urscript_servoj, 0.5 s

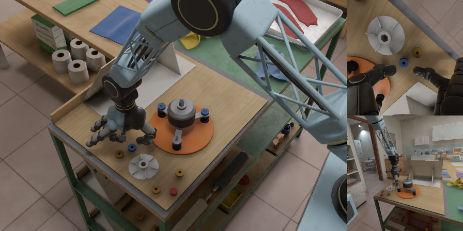R joints -3 49 -6 101 10 30 -34, 730 -16 47, 0 0 -100, 91 42 0, 39, tips 0 -33 158, 30 124 157, 0 30 160, -30 124 157. Torso joints 630. Camera 212 578 1102, 33 -55 -77, -86 -51 0
servoj([-0.0538, 0.8607, -0.1058, 1.7705, 0.1692, 0.5188, -0.5982])
rq_move(189)
set_thumb([0.000, -0.033, 0.158])
set_index([0.030, 0.124, 0.157])
set_middle([0.000, 0.030, 0.160])
set_ring([-0.030, 0.124, 0.157])
set_torso([0.630])

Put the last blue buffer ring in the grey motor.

servoj([-0.0457, 0.9102, -0.0952, 1.7595, 0.1714, 0.4780, -0.6010])
